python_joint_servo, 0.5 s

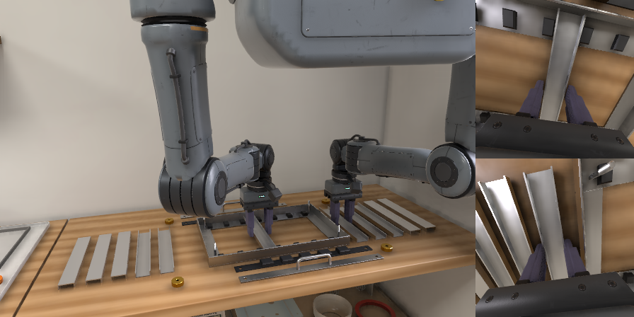R joints -7 0 -7 94 6 -87 -1, 388 -207 14, 0 0 -100, -4 100 0, 33. L joints 0 0 -29 88 -11 -88 43, 374 45 21, 0 0 -100, -5 100 0, 40. Torso joints 729. Base. Camera -473 260 458, 95 -18 -26, -19 -98 -3
right.servo_j([-0.120, 0.009, -0.126, 1.644, 0.102, -1.523, -0.019])
right.gripper.move(0.033)
left.servo_j([0.000, 0.004, -0.506, 1.542, -0.190, -1.540, 0.745])
left.gripper.move(0.040)
torso.move(0.729)
base.move(0.000, 0.000, 0.000)

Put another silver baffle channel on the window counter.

right.gripper.move(0.048)
left.servo_j([0.001, 0.003, -0.507, 1.540, -0.189, -1.540, 0.746])
left.gripper.move(0.028)
